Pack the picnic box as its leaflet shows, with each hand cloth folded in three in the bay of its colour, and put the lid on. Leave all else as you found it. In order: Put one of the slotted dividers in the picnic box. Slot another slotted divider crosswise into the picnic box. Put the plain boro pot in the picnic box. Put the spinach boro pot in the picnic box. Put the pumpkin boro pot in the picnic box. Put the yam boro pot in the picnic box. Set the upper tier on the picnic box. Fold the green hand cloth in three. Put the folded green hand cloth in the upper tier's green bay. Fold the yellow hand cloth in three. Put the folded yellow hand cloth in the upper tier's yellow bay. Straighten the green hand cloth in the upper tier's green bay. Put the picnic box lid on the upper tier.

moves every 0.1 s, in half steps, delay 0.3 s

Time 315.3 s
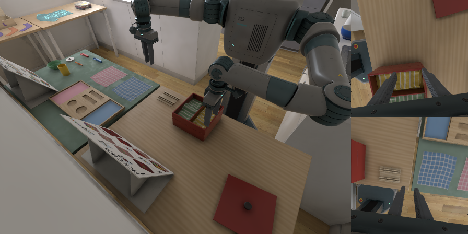C548 R461625470500600500422500562025e452574552 L537648379500600500441500420074e611586339

L529494411499496498500
L530500405499496498495
L529504401500496500500
L528504402498496501497
L527504405498496501500
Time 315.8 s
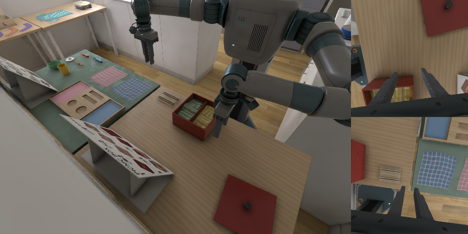C548 R461625470500600500422500562025e452574552 L543645360500600500443500418063e623584335

L527504408498496501500
L533504409500496500500
L537506405499496498495
L538506402497496500500
L534506400498494501497
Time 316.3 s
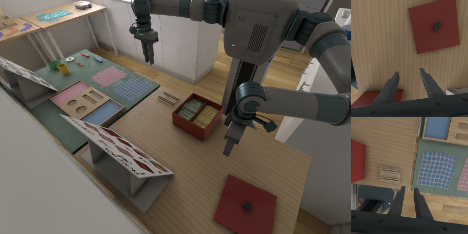C548 R461625470500600500422500562025e452574552 L549646339500600501445501416061e633583333

L529506401
L528506402500496500500
L523512406497496500500
L519518414497496500500
L517528431497496500500
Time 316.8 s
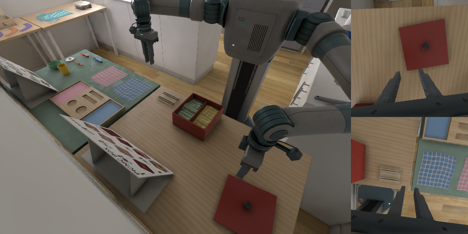C548 R461625470500600500422500562025e452574552 L556648317500600501448501415053e639583333

L515534448498496501503
L514538459
L511536466498498501494
L509532473
L508526481
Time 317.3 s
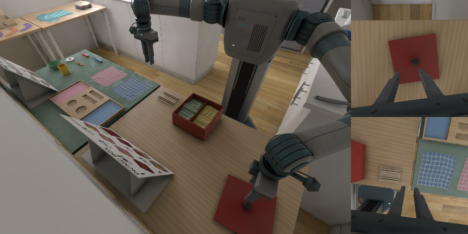C548 R461625470500600500422500562025e452574552 L560654300500600501451501413056e638585333

L505518486
L504510492
L502504496
hold
hold
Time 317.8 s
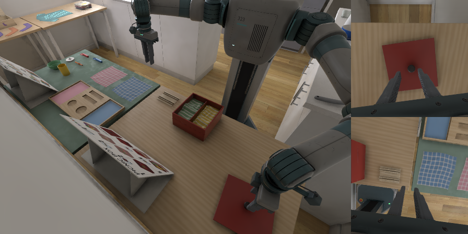C548 R461625470500600500422500562025e452574552 L561660295500600500451500413050e637588334

hold
R506500495500504500500
R511500489500508500500
R520502474500516500500
R529504459498524501504
R539508446498532501500
R544508440500538500497
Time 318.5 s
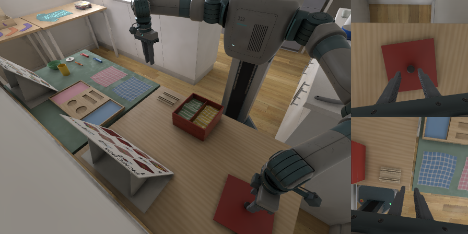C548 R461625469500600500423500564025e451574551 L561661294500600500451500413050e637588334

R546508436500540500500
R548510435500540500500
R546512436498540501500
R546514436498540501500e488506416
R546514436499542498500 Le493496501
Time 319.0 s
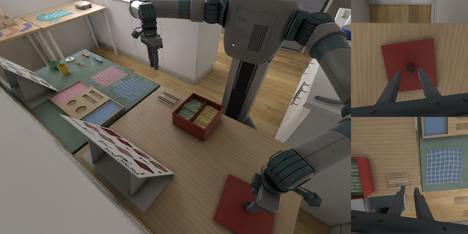C548 R469627457500600500441499581027e447575538 L561661294500600500451500413050e637588334

R546514436499542498505
R549512436499540498500
R552514439498540501496
R552512439498540501500
R549514436498540501500
